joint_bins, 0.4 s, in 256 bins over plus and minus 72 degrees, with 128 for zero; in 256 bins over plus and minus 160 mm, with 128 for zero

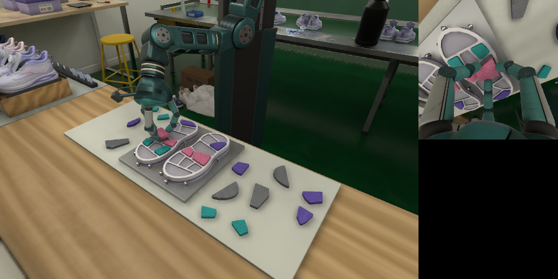R joints 66 15 88 27 -73 136, 303 -377 889, 0 0 -100, -92 39 0, 34, tips 0 -25 152, 21 12 152, -22 13 152. Torso joints 785. Base. Camera 934 -347 1300, -79 15 -59, 19 98 -1

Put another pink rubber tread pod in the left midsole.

129 129 125 129 129 126 33 128 126 129 130 129 129 126 130 129 128 128 128 128
